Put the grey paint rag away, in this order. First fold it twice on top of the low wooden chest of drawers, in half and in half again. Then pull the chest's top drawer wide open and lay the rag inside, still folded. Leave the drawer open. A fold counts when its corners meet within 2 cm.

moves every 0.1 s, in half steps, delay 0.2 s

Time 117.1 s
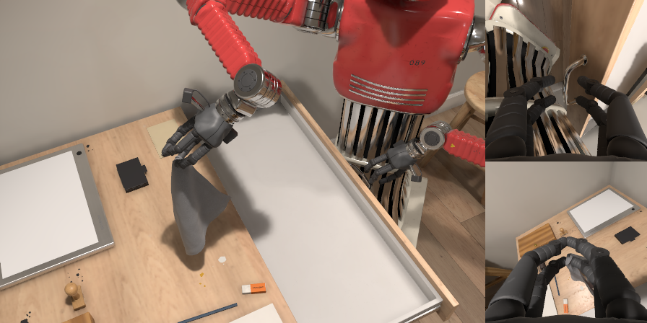C550 R460694420424562482499526597000t518497647i518506649m482513646r482497648e475647506 L596805490442581506422447466033t519525647i518475646m482475647r482525646e694742438

hold
hold
hold
hold
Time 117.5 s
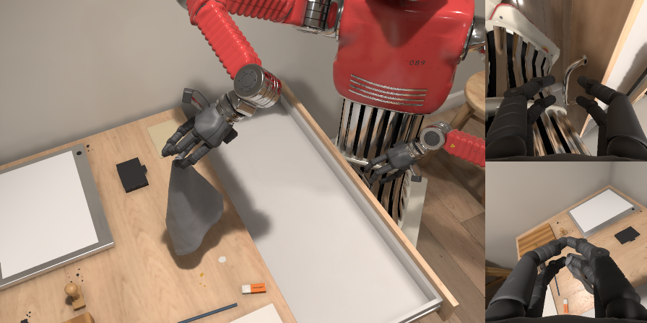C550 R460694420424562482499526597000t518497647i518506649m482513646r482497648e475647506 L596805490442581506422447466033t519525647i518475646m482475647r482525646e694742438

hold
hold
hold
hold
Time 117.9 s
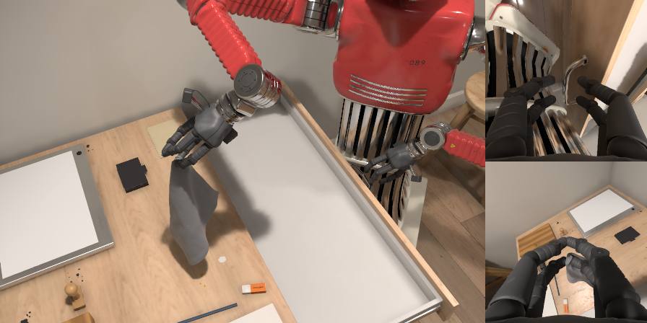C550 R460694420424562482499526597000t518497647i518506649m482513646r482497648e475647506 L596805490442581506422447466033t519525647i518475646m482475647r482525646e694742438

hold
hold
hold
hold
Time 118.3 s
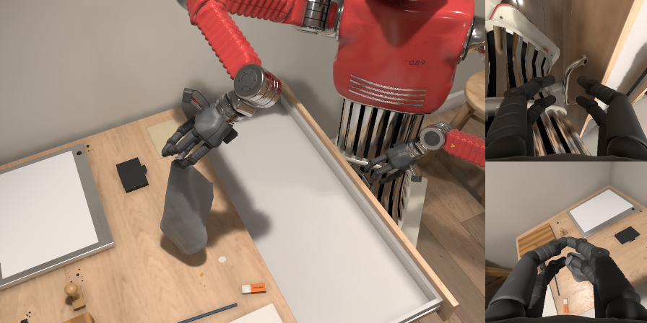C550 R460694420424562482499526597000t518497647i518506649m482513646r482497648e475647506 L596805490442581506422447466033t519525647i518475646m482475647r482525646e694742438

hold
hold
hold
hold
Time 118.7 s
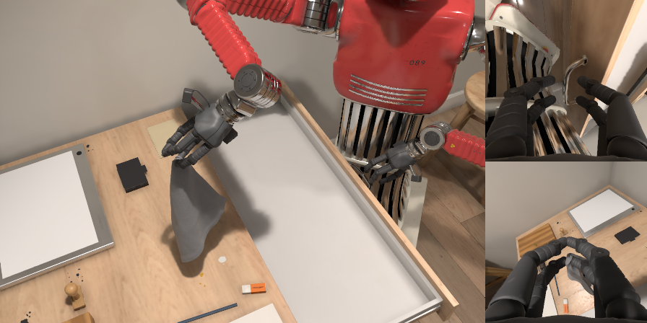C550 R460694420424562482499526597000t518497647i518506649m482513646r482497648e475647506 L596805490442581506422447466033t519525647i518475646m482475647r482525646e694742438

hold
hold
hold
hold
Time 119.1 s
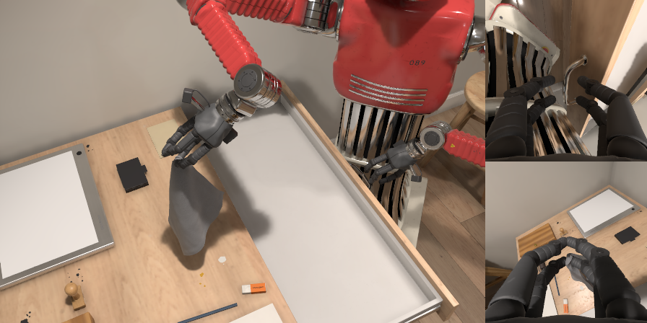C550 R460694420424562482499526597000t518497647i518506649m482513646r482497648e475647506 L596805490442581506422447466033t519525647i518475646m482475647r482525646e694742438

hold
hold
hold
hold
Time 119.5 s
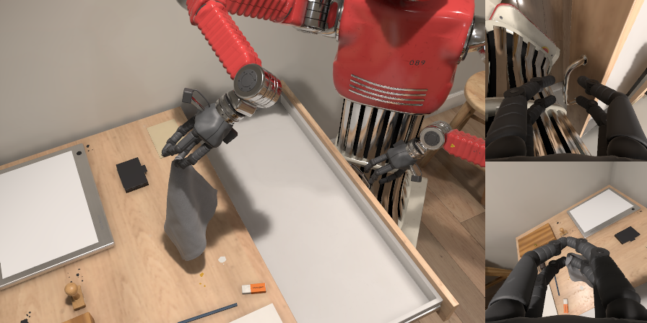C550 R460694420424562482499526597000t518497647i518506649m482513646r482497648e475647506 L596805490442581506422447466033t519525647i518475646m482475647r482525646e694742438

hold
hold
hold
hold
